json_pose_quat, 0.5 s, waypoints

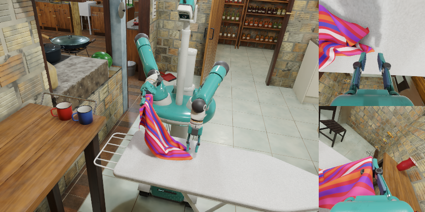R 632 -99 1168, 97 5 -24, 20 -74 65, 2. L 613 164 938, 25 0 -97, -3 100 -1, 31. Camera 1598 198 1737, -85 -19 -50, -24 97 5
{"right": {"position": [0.632, -0.099, 1.168], "rotation": [0.203, 0.729, 0.301, 0.581], "gripper": 0.002}, "left": {"position": [0.613, 0.164, 0.938], "rotation": [0.125, -0.016, 0.992, -0.001], "gripper": 0.031}}

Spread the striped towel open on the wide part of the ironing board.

{"right": {"rotation": [0.203, 0.728, 0.301, 0.581], "gripper": 0.000}, "left": {"position": [0.621, 0.165, 0.910], "rotation": [0.123, -0.126, 0.984, 0.012], "gripper": 0.032}}
